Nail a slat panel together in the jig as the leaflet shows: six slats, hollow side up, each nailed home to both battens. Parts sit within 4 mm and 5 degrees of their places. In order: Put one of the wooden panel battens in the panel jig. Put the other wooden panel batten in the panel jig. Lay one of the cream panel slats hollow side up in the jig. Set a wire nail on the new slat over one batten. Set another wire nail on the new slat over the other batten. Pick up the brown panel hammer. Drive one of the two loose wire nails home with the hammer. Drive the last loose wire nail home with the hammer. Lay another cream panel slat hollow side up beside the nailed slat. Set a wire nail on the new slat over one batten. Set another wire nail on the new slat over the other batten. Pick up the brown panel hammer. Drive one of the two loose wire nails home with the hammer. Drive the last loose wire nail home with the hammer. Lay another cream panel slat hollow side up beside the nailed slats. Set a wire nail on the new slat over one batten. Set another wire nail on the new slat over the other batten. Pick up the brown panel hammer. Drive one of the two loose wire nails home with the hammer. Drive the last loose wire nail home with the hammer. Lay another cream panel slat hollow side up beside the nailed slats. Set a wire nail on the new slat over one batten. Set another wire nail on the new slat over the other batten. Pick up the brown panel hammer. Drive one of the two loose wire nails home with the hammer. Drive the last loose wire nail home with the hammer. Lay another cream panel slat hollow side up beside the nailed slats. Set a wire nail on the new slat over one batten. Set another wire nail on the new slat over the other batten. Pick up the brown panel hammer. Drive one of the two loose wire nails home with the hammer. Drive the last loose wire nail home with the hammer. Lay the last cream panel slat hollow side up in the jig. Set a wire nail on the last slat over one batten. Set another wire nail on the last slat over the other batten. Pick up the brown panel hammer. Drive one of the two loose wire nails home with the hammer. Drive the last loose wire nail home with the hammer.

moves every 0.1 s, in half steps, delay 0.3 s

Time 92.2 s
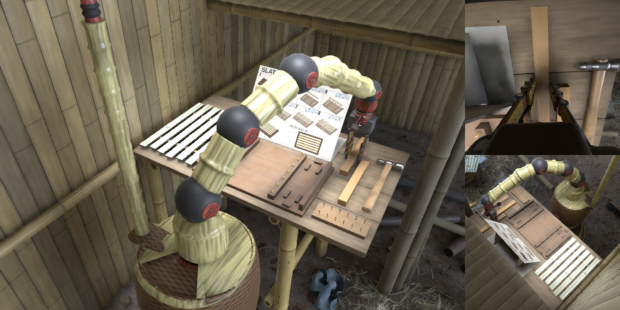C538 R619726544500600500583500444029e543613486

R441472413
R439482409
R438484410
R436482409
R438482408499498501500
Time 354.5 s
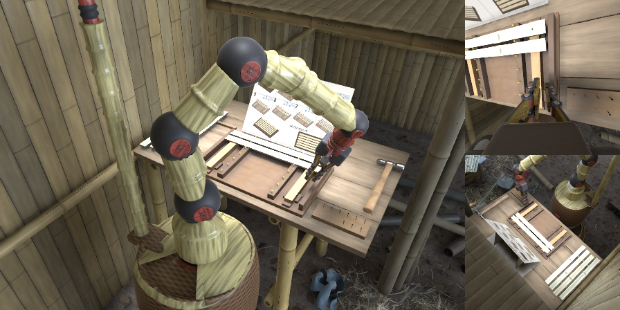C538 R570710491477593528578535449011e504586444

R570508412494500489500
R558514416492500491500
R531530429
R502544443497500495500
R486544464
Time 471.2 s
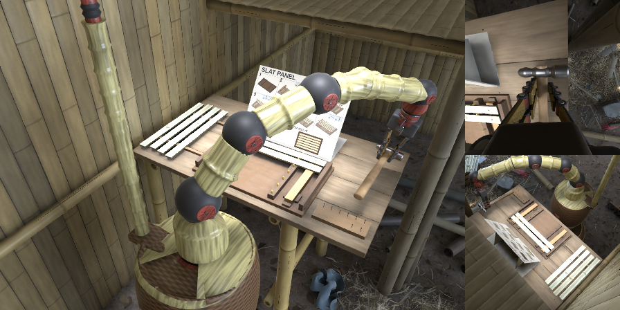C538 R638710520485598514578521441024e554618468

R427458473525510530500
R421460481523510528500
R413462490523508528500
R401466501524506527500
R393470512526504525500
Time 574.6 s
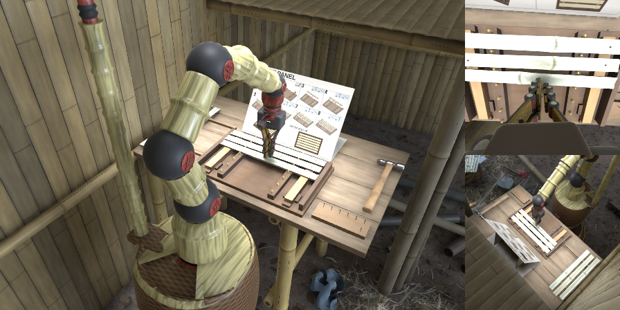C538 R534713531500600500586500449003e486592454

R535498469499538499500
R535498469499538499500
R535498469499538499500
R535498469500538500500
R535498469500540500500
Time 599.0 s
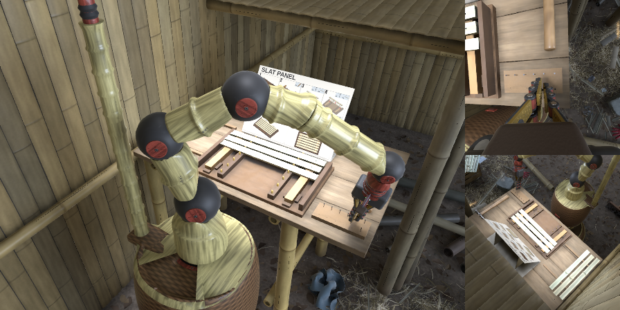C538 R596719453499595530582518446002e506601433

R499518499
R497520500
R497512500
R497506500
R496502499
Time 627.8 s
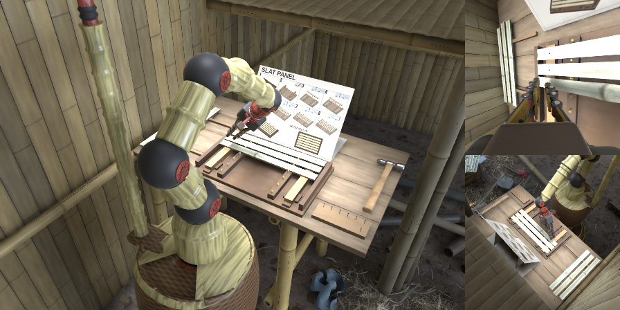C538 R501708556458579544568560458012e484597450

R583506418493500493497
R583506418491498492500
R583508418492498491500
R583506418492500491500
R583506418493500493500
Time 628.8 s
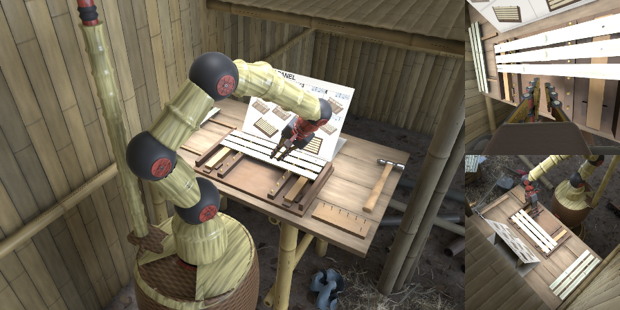C538 R542707516467587537574548453011e489594443

R583508418492500491500
R583506418492500491500
R583506418492500491500
R583506418492500491500
R583506418492500491500
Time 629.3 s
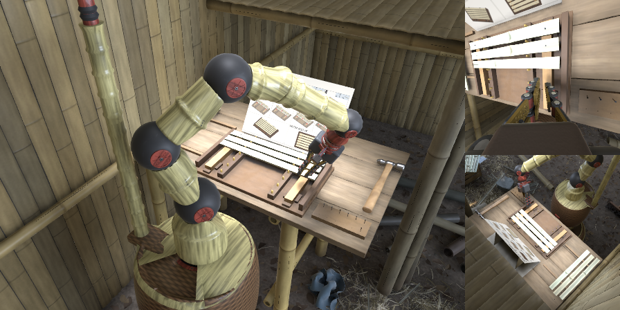C538 R562709497473591533577541451011e497595442

R581506420491500492500
R581506420492500491500
R581508420492500491500
R577508419492500491500
R566514422494500492500
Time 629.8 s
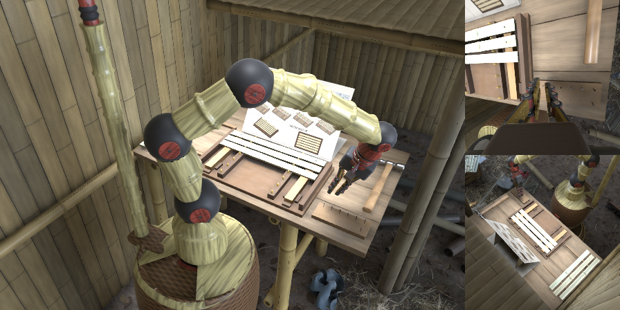C538 R586711474479594527579532449011e509597439

R533530433495500493500
R502544446
R486542464
R487534478
R492524491
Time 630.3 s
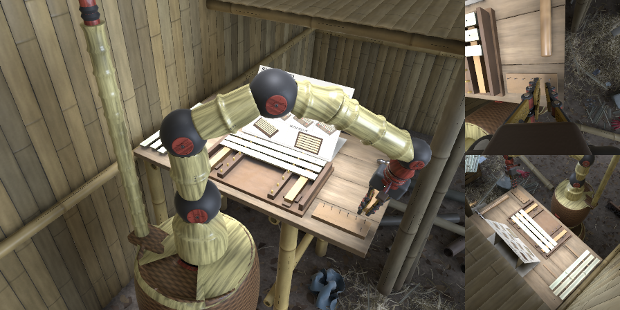C538 R604715454484596523581526447011e521601435

R497520497
R499510499
hold
hold
hold
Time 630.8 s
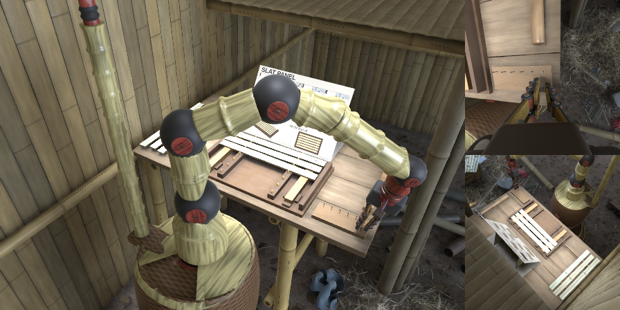C538 R602724449485596522581524447011e522604433

hold
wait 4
R496496502
R495496503
hold
hold
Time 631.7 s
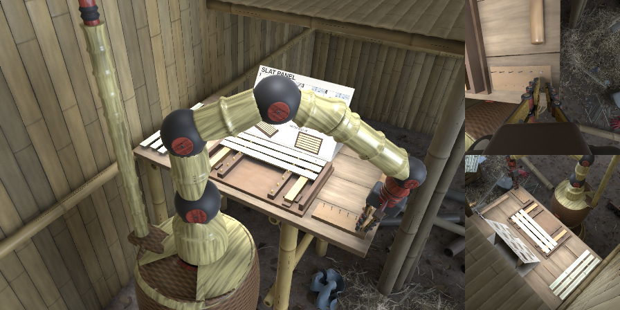C538 R602725449486597522581524447011e522604433

hold
R496498499
R494498500
hold
hold
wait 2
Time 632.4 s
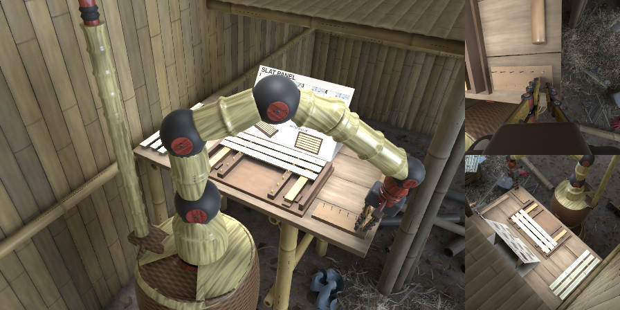C538 R601725449486597522581524447011e522604433

hold
hold
hold
R499496499
R500496497500500500489
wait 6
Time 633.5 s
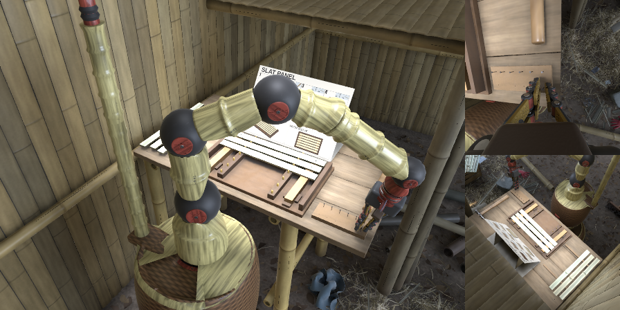C538 R602725449485596522581524447011e522604433

hold
hold
hold
hold
hold
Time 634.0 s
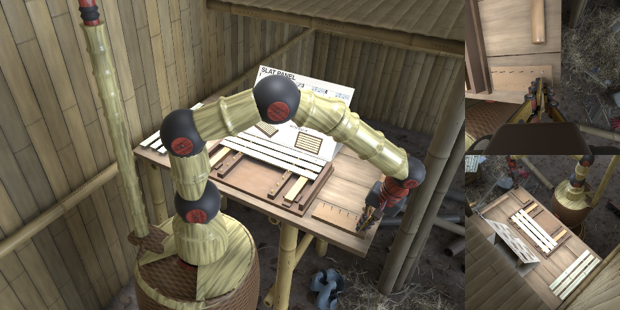C538 R602725449485596522581524447002e522604433

R497488500
R497476500
R496464499
R496454502
R492436512
R485424526
R468446554499500499500
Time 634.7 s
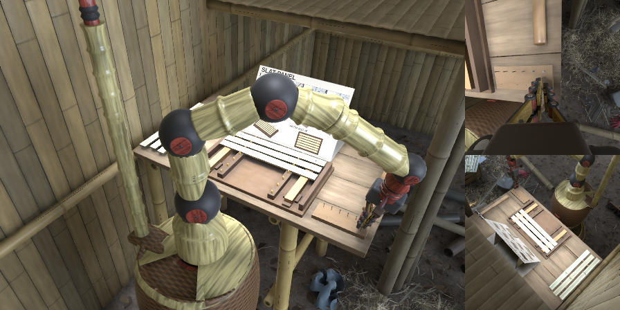C538 R602722449486597522581524447002e520602433

R454476582497500497500
R446496594496500496500
R448496595498500496500
R448496593500500494500
R448498593
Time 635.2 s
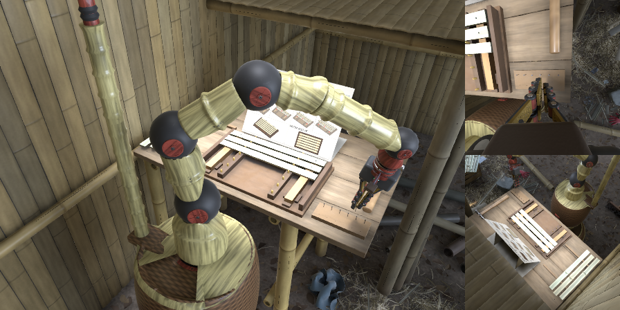C538 R596709460487597520582522447002e511596437

R446498594498500496500
R448498595498500496500
R448496595498500496500
R449496594500500497500
R452498588500500497500
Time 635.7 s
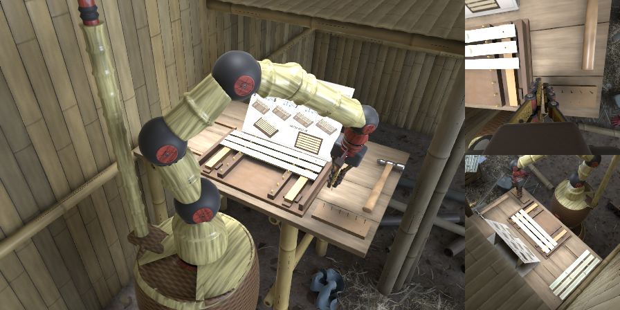C538 R582709485492598517582517446002e500593442

R458502578500500497500
R472512550
R484520524
R495516506
hold
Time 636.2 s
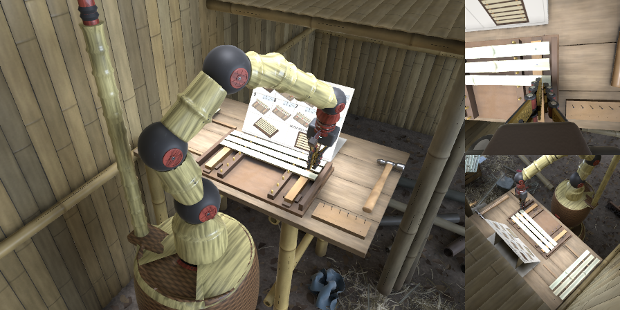C538 R570709509495599515583512446002e495592448

hold
hold
hold
hold
hold
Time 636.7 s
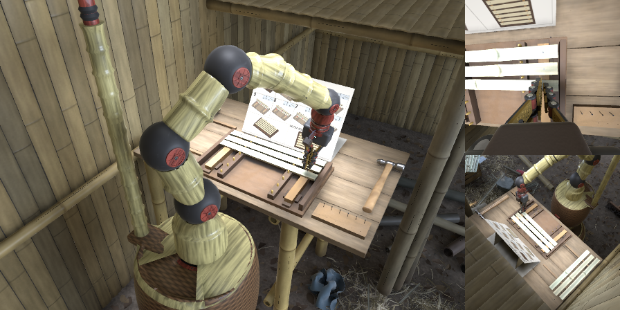C538 R568712513495599516583513446002e496593449

hold
hold
R500498497
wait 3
R499502501497500497500
R499508501494500498500
R496510502
R497508500
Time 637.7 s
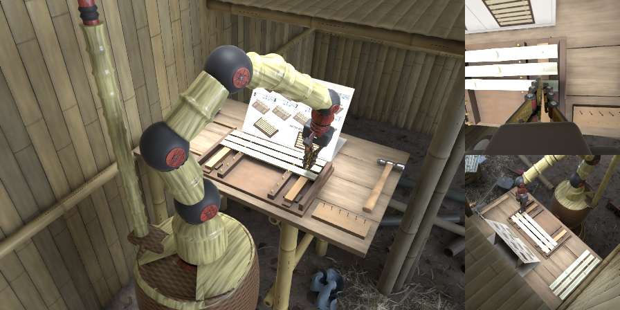C538 R568712512495599515583512446002e496593449

R497506497
R498506496500500500500
hold
hold
hold
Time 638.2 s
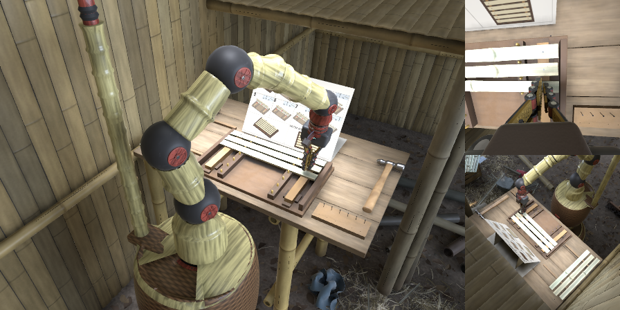C538 R568714513496599513583510445002e497593450

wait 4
R498508496502500504500
R498508496506500508500
R498510496508500512500
R497510497507500514500
R497512497507500514500
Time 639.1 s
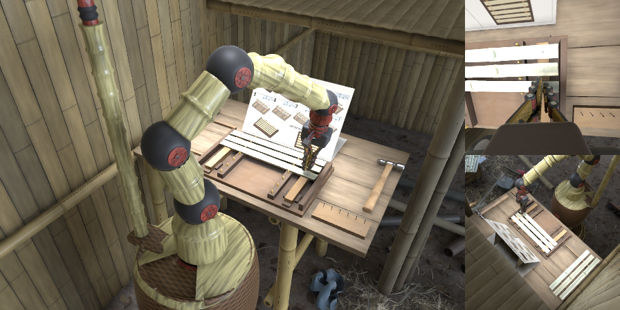C538 R568715513496599513583510445002e498594451

R497512497508500512500
R497512497509500511500
R497512497508500509500
hold
hold
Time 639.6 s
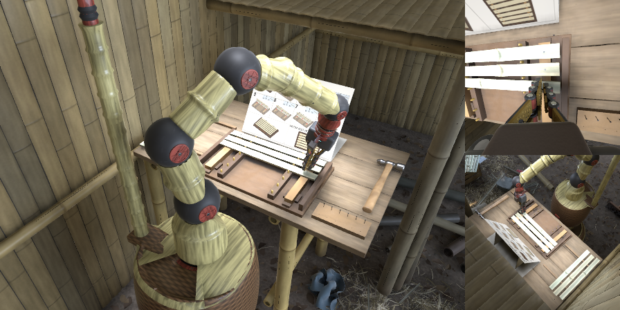C538 R568715513485597520581524447002e502595451

hold
hold
hold
hold
hold
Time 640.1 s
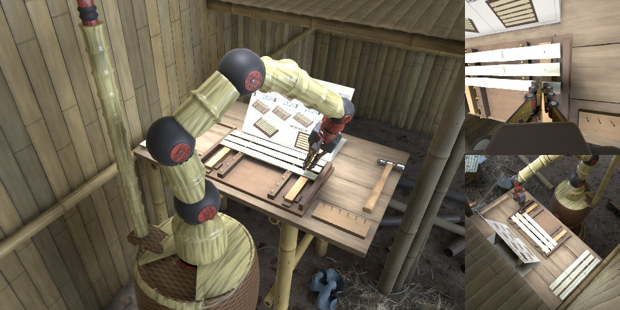C538 R568715513481595523580529447002e504595451

R494514498503500505500
R494516498506500511500
R494518498509500514500
R494518498508500512500
Re513524503
hold
R490518499
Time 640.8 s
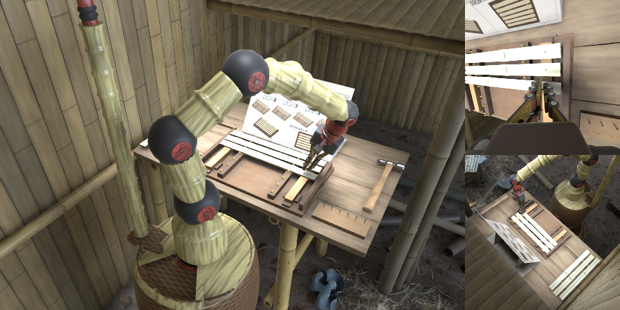C538 R568715512476593527578535449002e507596451

hold
hold
R492518501500500503500
hold
hold
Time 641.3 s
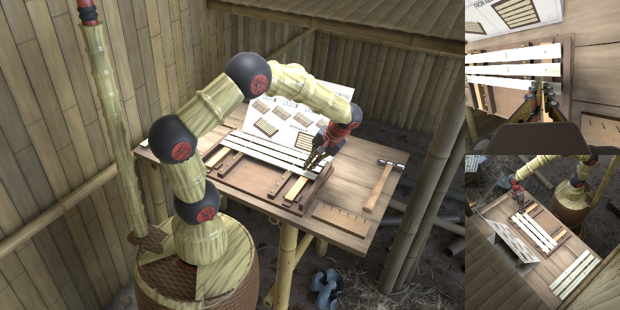C538 R569715512473592528577538449002e508598451

R491518498503500505500
R491520498506500511500
R491520498509500514500
R491522498508500515500
R491522498508500515500
